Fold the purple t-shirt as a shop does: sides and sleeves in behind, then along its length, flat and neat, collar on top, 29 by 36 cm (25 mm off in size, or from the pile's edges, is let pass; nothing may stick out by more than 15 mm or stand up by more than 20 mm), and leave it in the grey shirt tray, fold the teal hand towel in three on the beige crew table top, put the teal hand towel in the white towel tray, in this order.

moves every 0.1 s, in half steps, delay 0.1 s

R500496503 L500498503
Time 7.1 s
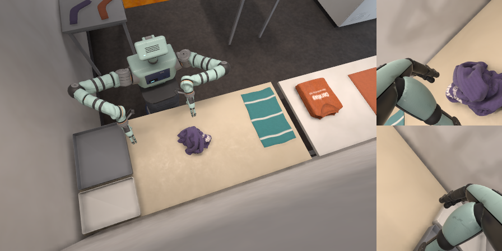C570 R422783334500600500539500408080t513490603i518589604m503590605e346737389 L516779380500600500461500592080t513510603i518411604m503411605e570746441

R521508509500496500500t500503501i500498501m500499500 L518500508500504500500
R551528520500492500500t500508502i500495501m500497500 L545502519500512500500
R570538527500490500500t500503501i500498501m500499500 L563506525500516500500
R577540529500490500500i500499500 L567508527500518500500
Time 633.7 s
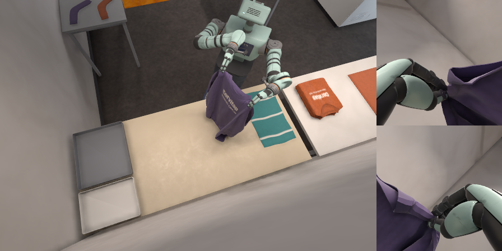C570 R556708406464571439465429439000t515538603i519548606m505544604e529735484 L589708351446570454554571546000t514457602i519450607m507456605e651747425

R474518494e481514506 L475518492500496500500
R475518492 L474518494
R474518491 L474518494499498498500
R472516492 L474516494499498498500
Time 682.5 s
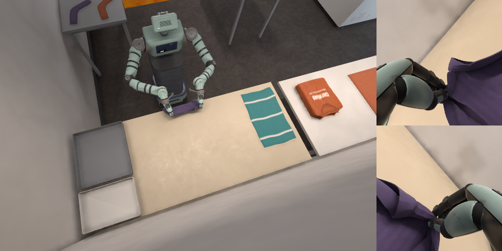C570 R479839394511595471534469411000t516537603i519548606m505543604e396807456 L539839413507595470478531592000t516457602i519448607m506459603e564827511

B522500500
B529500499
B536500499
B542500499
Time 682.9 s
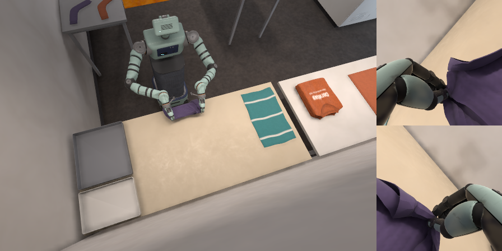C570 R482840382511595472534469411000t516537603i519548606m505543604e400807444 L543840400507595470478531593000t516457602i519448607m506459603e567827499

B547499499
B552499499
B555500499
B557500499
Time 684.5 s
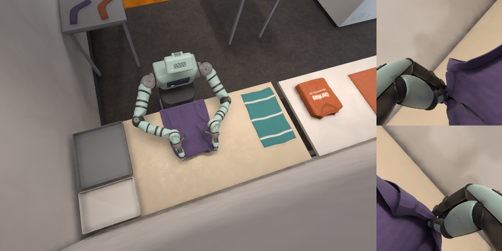C570 R504840306511595471533469411000t516537603i519548606m505543604e421807369 L564840324506595470479531593000t516457602i519448607m506459603e590827423

hold
hold
hold
hold
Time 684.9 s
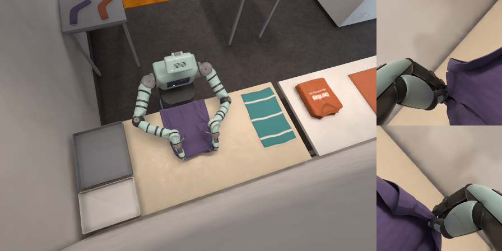C570 R504839307511595471533469411000t516537603i519548606m505543604e422807369 L564839325506595470479531593000t516457602i519448607m506459603e590827423

hold
hold
hold
hold
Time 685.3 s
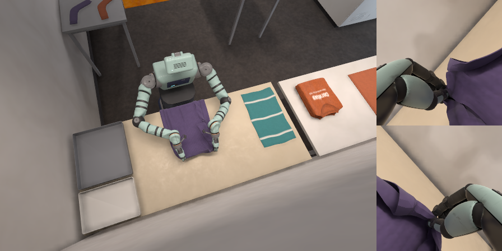C570 R504840306511595471533469411000t516537603i519548606m505543604e422807369 L564840325506595470479531593000t516457602i519448607m506459603e590827423

hold
hold
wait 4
R504498486497500500500 L505498488497500500500
R508500472496500498500 L508500472494500500500
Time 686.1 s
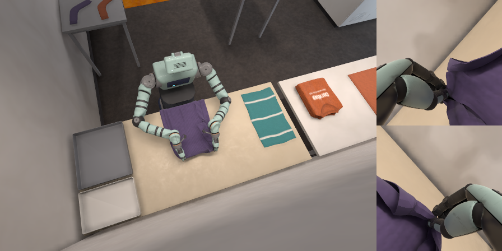C570 R504840305511595471533469411000t516537603i519548606m505543604e423807369 L565840323506595469479531593000t516457602i519448607m506459603e589827423

R510502468495500497500 L510502468493500498500
R510502468493500498500 L511502470493500498500
R508500469493500498500 L509500471493500498500
R508500469493498498500 L508500472493498498500
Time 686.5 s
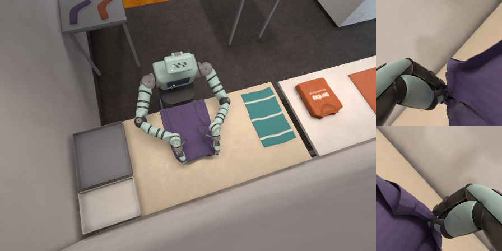C570 R506841298512594468533465412000t516537603i519548606m505543604e427809369 L567841316507594466479535591000t516457602i519448607m506459603e587825420

R509502471492498497500 L509500474493498498500
R508502472492500497500 L509502474493500498500
R508502475493500498500 L508502475493500498500
R508500475493500498500 L508502475493500498500
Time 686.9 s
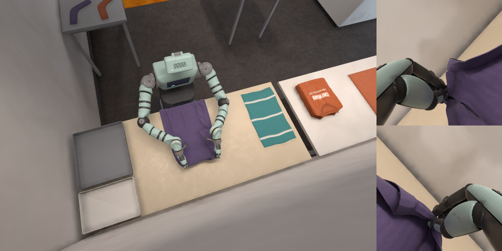C570 R508842291514592463533460414000t516537603i519548606m505543604e432810369 L569842310509592461480540589000t516457602i519448607m506459603e584824417

R508500475493500498500 L506502476493500498500
R506502476493500498500 L507502478493500498500
R506504479493500498500 L507502478494500500500
R506504479493500495500 L506502479494500500500
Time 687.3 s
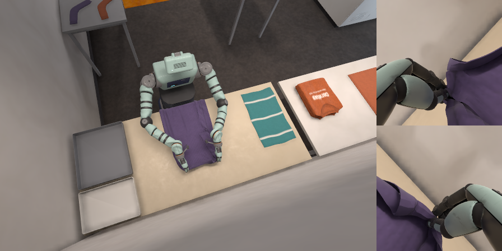C570 R510843284516590458532456416000t516537603i519548606m505543604e437811369 L571843303510590457480544587000t516457602i519448607m506459603e580822414

R507504481493500495500 L506502479492498499500
R504504480493500498500 L507504481490498498500
R506504482493500498500 L506504482493500498500
R506504482493500498500 L506504482493500498500
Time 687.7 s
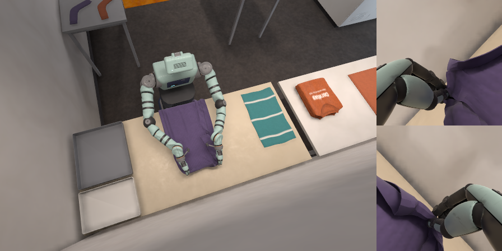C570 R512845279518587454531451419000t516537603i519548606m505543604e443812369 L573845297511587452480549585000t516457602i518448607m506459603e576820412

R504504483493500498500 L505504485493500498500
R505504485492500497500 L504506486493500498500
R505504485492500497500 L505504485493500498500
R504506486493500498500 L504506486493500498500
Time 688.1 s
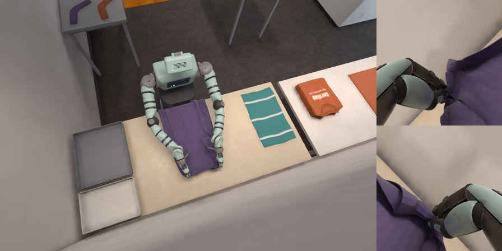C570 R514847274520585450530447421000t516537603i519548606m505543604e450813371 L574847293512585448481553583000t516457602i518448607m506459603e571818409

R502506487493500498500 L505504488492500499500
R502504490493502498500 L503504492493500498500
hold
R498496507497500500500
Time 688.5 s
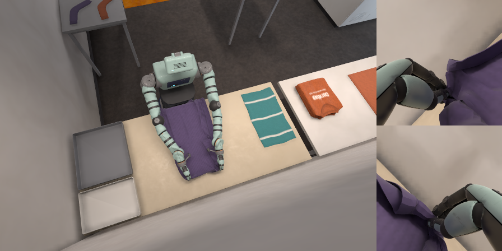C570 R515849270521582447529443423000t516537603i519548606m505543604e460812373 L575849289513582444482557580000t516457602i518448607m506459603e562814405

hold
hold
hold
hold
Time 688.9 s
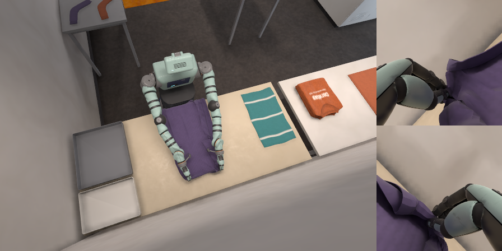C570 R515849270521582446529442424000t516537603i519548606m505543604e460812374 L575849289513582444482557580000t516457602i518448607m506459603e562814405

hold
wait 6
Rt502527484i497476488m499493496 Lt501478486i498527487m498506496
Rt499514494i497486494m499498499 Lt499491495i498518493m498502499
Rt498498500i499496498m499504501 Lt497507501i499507497m499495501
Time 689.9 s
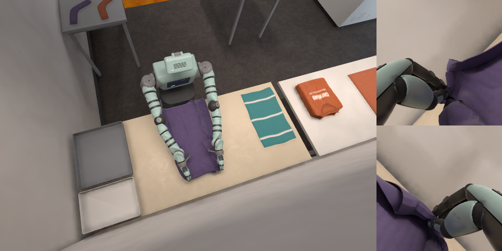C570 R515849270521582446529442424000t515537603i518549606m504543604e460812374 L575849289513582444482557580000t516457602i518448607m505459603e562814405

Rt498493501i500500499m499506501 Lt497513503i500503498m499492502
Rt497492501m499506502 Lt497514503m499490503
Rt497493501m499505502 Lt496513503i500503499m499492503
Rt498492500i500503499m500507501 Lt498508501i500497500m499494501
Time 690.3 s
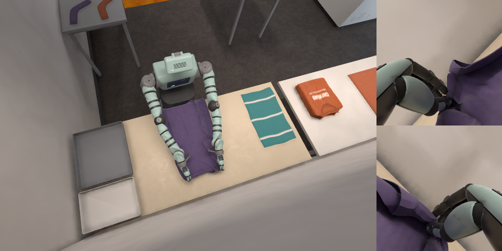C570 R515849270521582446529442424007t512529604i518549605m503549605e460812373 L575849289513582444482557580007t513471604i518451605m503450606e562814405

Rt500496500i500504499m500506500 Lt500503500m500497500
Rt501499500i500504500m500503500 Lm500499499
Ri500502501m500499500
Rt501498500i500503501m500501500 L499496508t500503500i500496500m500497500
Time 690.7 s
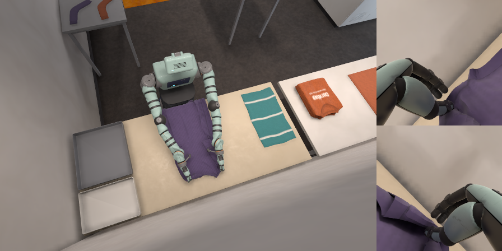C570 R515849270521582446529442424015t513526604i518553605m503554606e460812373 L575849289513582444482557580013t512474605i518448605m503448605e562814405

Rt500497500 Lt500503500m500497500
hold
hold
Rt500496500i500504500m500504500 Lt500504500i500496500m500496500
hold
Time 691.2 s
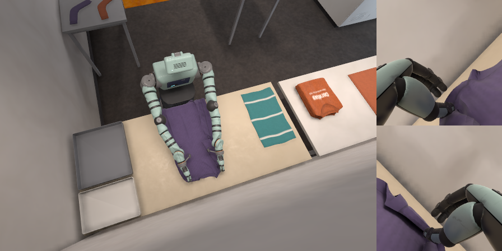C570 R515849270521582446529442424021t512522604i518556606m503556605e460812374 L575849289513582444482557580021t512477605i518444605m503444605e559812404

hold
L498494513i500499500
Rt500496500i500503500m500504500 Lt500504500i500497500m500497500
R496494511i500503500 L499492511i500497500m500497500
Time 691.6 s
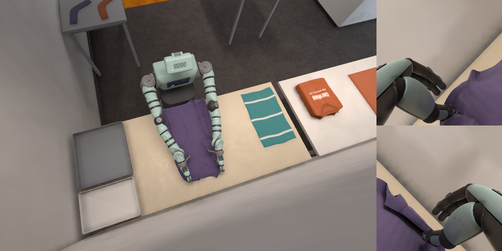C570 R515849270521582446529442424028t512519604i518560606m503560605e460812374 L575849289513582444482557580027t512481605i518441605m503440605e561813405

hold
hold
Rt500496500i500504500m500503500 Lt501504500i500496500m500496500
hold
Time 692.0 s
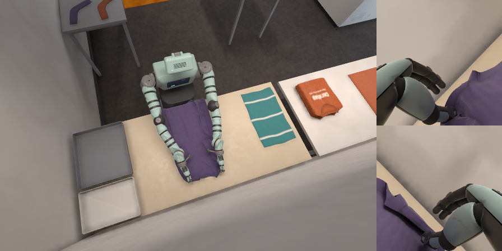C570 R515848270521582446529442424036t512515604i518564606m503564605e459812373 L575848289513582444482557580036t513485604i518436605m503436605e561813405

hold
hold
R498490510 L498492510
R496484511501500502500 L498486513
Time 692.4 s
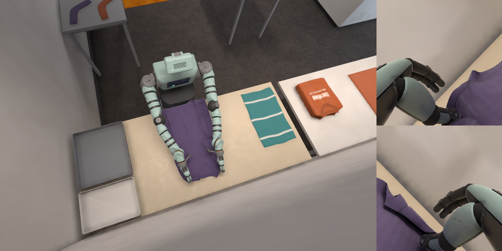C570 R515848270521582446529442424039t512513604i518565606m503565605e459812373 L575848289513582444482557580039t513486604i518435605m503434605e561812405

R495478512503500500500 L497476515501500502500
R496470514503500500500 L497468515
R497464515 L496464514503500500500
R495460515501500502500 L495460515
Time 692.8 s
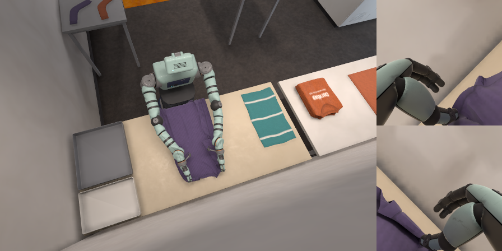C570 R515843272520583448530444423039t512513604i518565606m503565605e453811371 L575843290513583446481556581039t513487604i518435605m503434605e568815407

R493462514503500500500 L496462517501500502500
R495466515503500500500e486482493 L497468515501500502500
R496472517504498502500e488478495 L497470515506500500500
R493476516511498504500e493478495 L494474518511502501500
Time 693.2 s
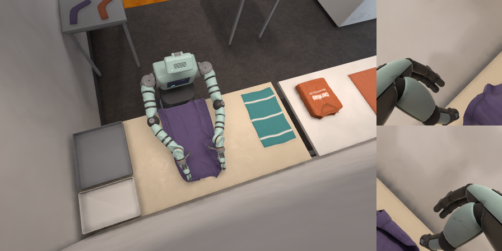C570 R514836274520584450530446422039t512513604i518565606m503565605e447807369 L574836292513584448481554582039t513487604i518435605m503434605e573815409

R490478522515496505500m500501500e492480497 L493478522515504503500e511480498
R489480528515494508500 L491480526517506504500
R486480533515496508500i500501500 L490478535515506503500t500501500i500499500m500499500
R486480539516496507500 L488480539515504503500
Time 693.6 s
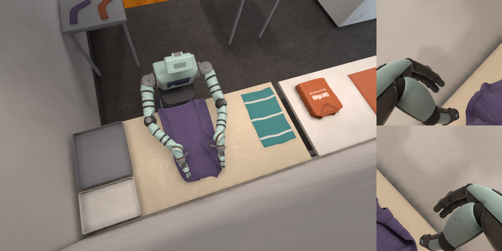C570 R511832279516590460535457417040t512513604i518566606m503566606e442802368 L572832298509590457483544588040t513487604i518434605m503434605e578812410

R484480543516496507500 L487482543518504503500
R479482547516496507500 L485482547518504503500
R479484552516496507500t500499500 L485482553517504501500
R477484556516496507500 L483482557518504503500
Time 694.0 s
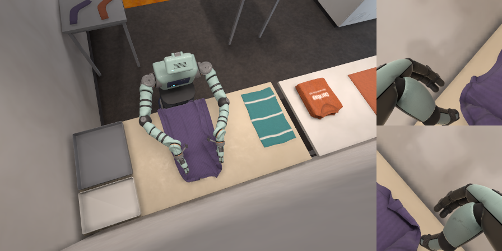C570 R507829291512595473540470414041t512512604i518566606m503566606e433799367 L569829310506595471485530594041t513488604i518434605m503433605e583813413

R475484561516496507500m500501500 L481484561517504504500t500501500
R474484565516496507500e461480504 L481486567517504504500
R473486567516496507500i500501500e464478504 L480486569518502503500i500499500m500499500
R470488570516496507500 L477488572518502503500
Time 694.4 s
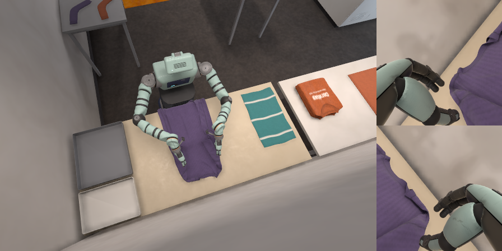C570 R501826303508598482544481412042t512512604i518567606m503567606e423795368 L565826323504598481487520597042t513488604i518433605m503433605e589815417

R469490574516496507500 L476490576518504503500
R468492577516496507500 L475490579518504503500
R468492580516496507500t501499500 L475492582518504503500t500501500e526492518
R467494584518496508500 L473494586518504503500
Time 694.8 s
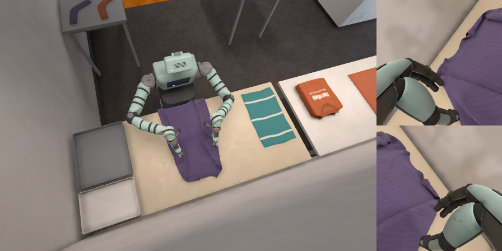C570 R494825320503600493547493412043t512512604i518567606m503567606e412791371 L559825340502600493490507599043t513489604i518433605m503433605e595815422

R472494566514498507500t500499500 L479494568515502503500
R488496532 L490496532
L498498507504500502500
R502498499503500500500
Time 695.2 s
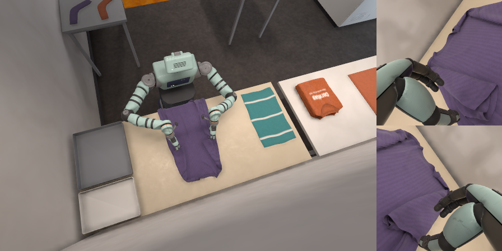C570 R490825329500600499548499413043t513511604i518567606m503567606e408789373 L556825349500600500491500600044t513489604i518433605m503433605e598813424

hold
hold
hold
hold
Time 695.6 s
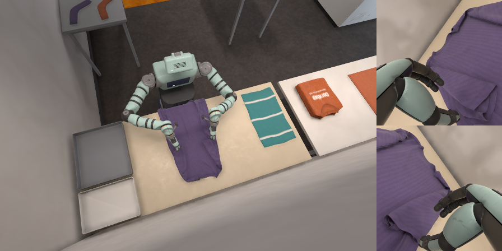C570 R490825329500600500548500413043t513511604i518567606m503567606e408789373 L556825349500600500491500600044t513489604i518433605m503433605e598813424

R501496504 L500496503
hold
R500496503
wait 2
R506508495500504500500t500499500i500501500m501502500 L496508493500496500500t500501500i500499500m500499500
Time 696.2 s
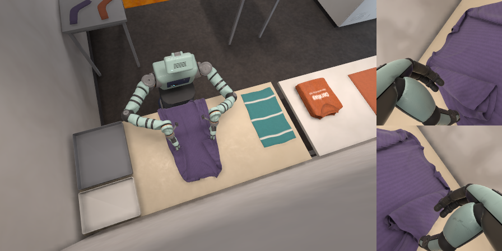C570 R490825329500600500548500413043t513511604i518567606m503567606e408789373 L556825349500600500491500600044t513489604i518433605m503433605e598813424

R512520487501508502500t500498500i500502500 L494520484501492502500t500502500i500498500m500498500
R515526484503508500500m500502500 L496524480503492500500
R517526486503508500500t500498500i500502500m500502500 L496524480502492499500t500502500i500498500m500498500
R515524484501510502500 L494524481500490500500
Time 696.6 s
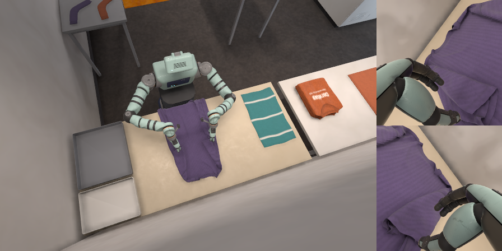C570 R494830325500600502543502410047t512509604i518569606m503569605e413792371 L555830344500600502485498599047t513491604i518431605m503431605e594815421

R515524484500510500500t500498500i500502500m500502500 L493524482501490502500t500502500i500498500m500498500
R515524487500508500500 L494524481503490500500
R515524487501508502500t500498500i500502500m500502500 L493524480502492499500t500502500i500498500m500498500
R515524484501510502500 L494524481500492500500
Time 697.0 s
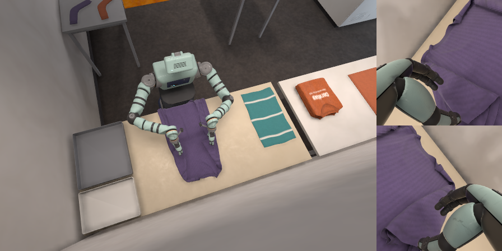C570 R497836322499600503537503407050t512508604i518571606m504571605e419795369 L554836340499600503478496598050t513492604i518429605m503429605e590817419

R515524484500510500500t500498500i500502500m500502500 L494526481501492502500t500502500i500498500m500498500
R515524484500508500500 L494526481501490502500
R514522485501508502500 L494522484500492500500
R508512493 L497510490500496500500
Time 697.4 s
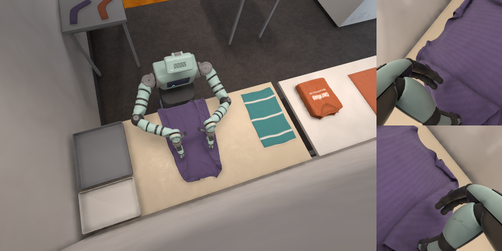C570 R501843317498600505530506405054t512506604i518573606m503573605e425798368 L553843335498600505471495596054t513494605i518427605m503427605e585819416

L499500498
hold
hold
R500508503 L498510504
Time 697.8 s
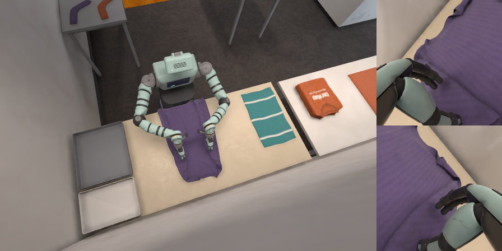C570 R501843317498600505530505405054t512506604i518573606m503573605e426798368 L552843334498600505471495596054t513494605i518427605m503427605e585819416

R501520504 L497522503
R501522504 L494524502
R501520504 L494522502
R501518504 L495520504
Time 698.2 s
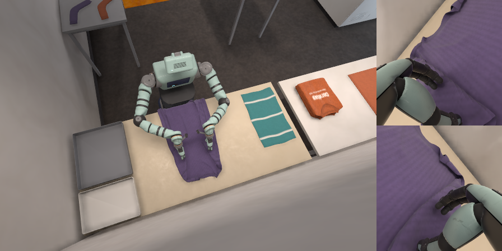C570 R501848317498600505530505405054t512506604i518573606m503573605e426801368 L552848334498600505471495596054t513494605i518427605m503427605e584821417

R501514504 L495518504
R501510504 L497512503
R500506503 L498506501
hold
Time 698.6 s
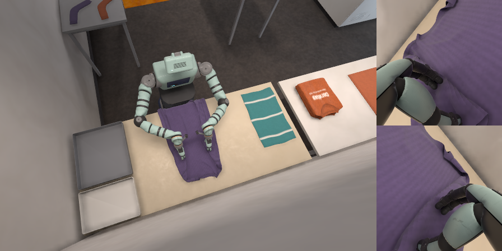C570 R501851318498600505530505405054t512506604i518573606m503573605e426803368 L551852334498600505471495596054t513494605i518427605m503427605e584823417

R500498503 L500498503
Rt500502500i500498500m500497500 Lt500498500i500503500m501503500
Rt501507500i499497500m500498500 Lt501489500i500507500
R498498501t501518498i499490499m500494499 Lt501478497i500514499m500507499
Rt502527495i499483498m500491498 Lt502473494i499518497m500510498
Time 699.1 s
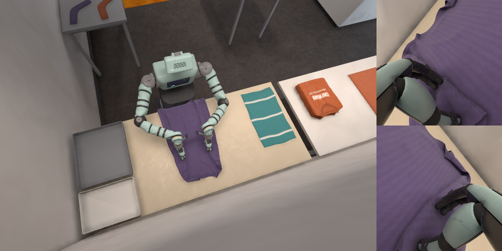C570 R501852318498600505530505405048t513510604i518571606m504571605e426803368 L551853334498600505471495596045t513488605i518432605m504429605e584823417

Rt501518497i500487499 Lt501484496i500512498m500509498
Rt500508498m500494499 Lt500494499m500507499
Rt499497501i500501500m500499500 Lt499505502i500498501m500501501
Rt499487503i500507501m500503501 L500498503t499514504i500491502m500496502
